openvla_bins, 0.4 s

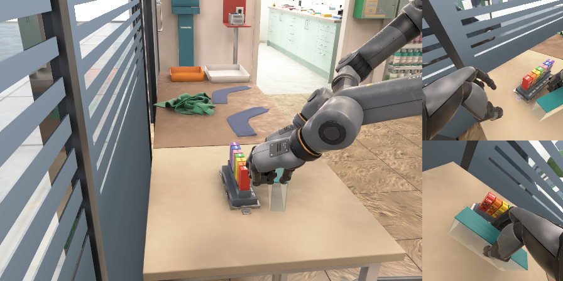R 186 83 995, -1 92 40, -100 -4 7, 35, tips 17 20 124, 26 71 125, 6 71 125, -15 70 121. L 124 80 763, 7 66 75, 99 6 -15, 28, tips 17 -16 123, 26 -77 125, 6 -44 75, -13 -40 66. Base. Camera 552, 1 -92 -40

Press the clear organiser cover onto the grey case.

127 108 120 128 128 128 53 128 128 128 128 127 127 128 128 128 128 127 128 128 128 128 128 128 128 74 128 128 128 128 128 128 128 128 128 128 128 128 128 128 128
